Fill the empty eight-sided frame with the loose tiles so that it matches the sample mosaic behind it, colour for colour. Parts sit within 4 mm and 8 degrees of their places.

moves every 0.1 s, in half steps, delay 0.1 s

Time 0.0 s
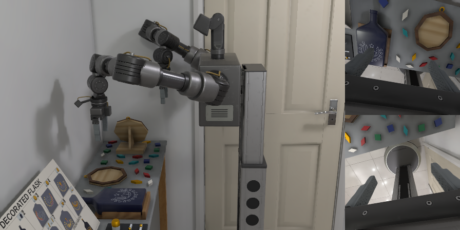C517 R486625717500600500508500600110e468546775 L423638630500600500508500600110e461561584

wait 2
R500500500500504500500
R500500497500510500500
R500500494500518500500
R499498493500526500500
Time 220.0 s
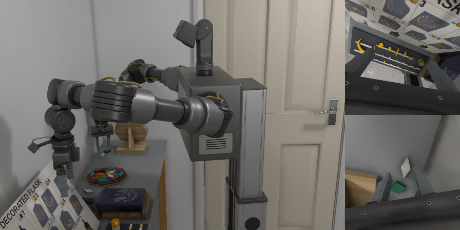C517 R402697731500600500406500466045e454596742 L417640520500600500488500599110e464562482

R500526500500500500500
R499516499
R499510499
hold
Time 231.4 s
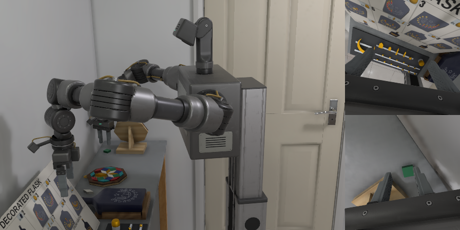C517 R403691741500600500412500548043e458595745 L417640520500600500488500599110e463562482

R500504503
hold
hold
hold
hold
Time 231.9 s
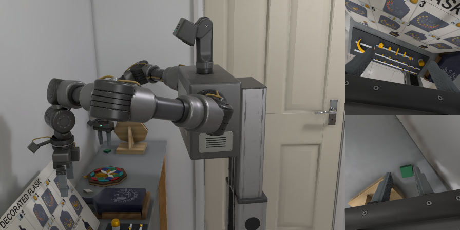C517 R403692741500600500412500548043e458595745 L417640520500600500488500599110e463562482

R500504503
R500510506
R503518511
R504526516
R503530517
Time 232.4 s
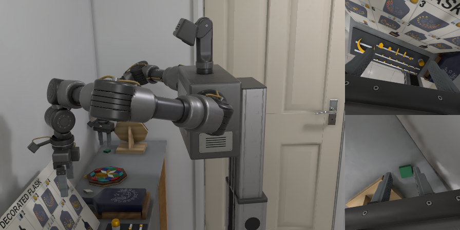C517 R403694743500600500412500548043e457597745 L417640520500600500488500599110e463562482

R501530516
R500524511
R501520507
R500514506
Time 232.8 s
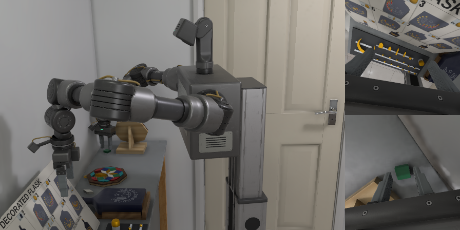C517 R403700746500600500412500548043e457600744 L417640520500600500488500599110e463562482

R500510503
hold
hold
hold
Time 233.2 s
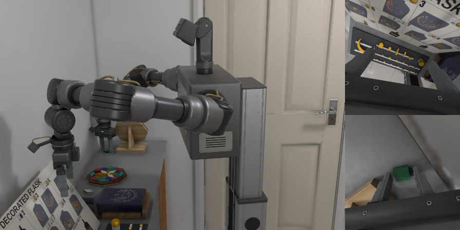C517 R403702746500600500412500548043e456601744 L417640520500600500488500599110e463562482

hold
R500498500500502500481
hold
hold
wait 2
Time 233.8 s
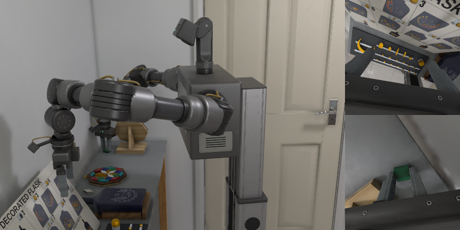C517 R403702746500600500413500549029e456601744 L417640520500600500488500599110e463562482

hold
R501494499
R501486496
R500472489
R499462482e501472504
R499450473
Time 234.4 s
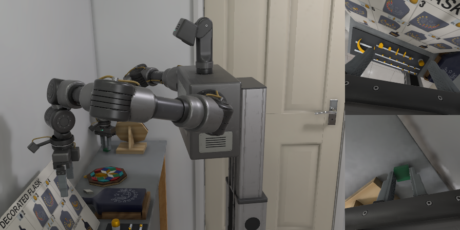C517 R403698745499600500413500549029e457597745 L417640520500600500488500599110e463562482

R500442463
R501436449500502500500
R502436434500506500500
R505458417501512499500
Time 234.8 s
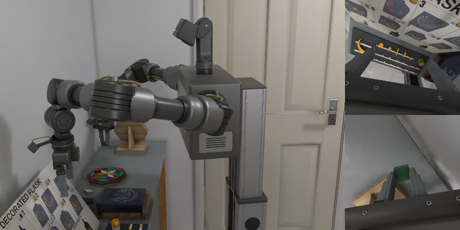C517 R403686736499600500413499550029e459591746 L417640520500600500488500599110e463562482

R504484404500518497500
R504502401499524499500
R503508402499526499500
R503510411500526500500e465504470
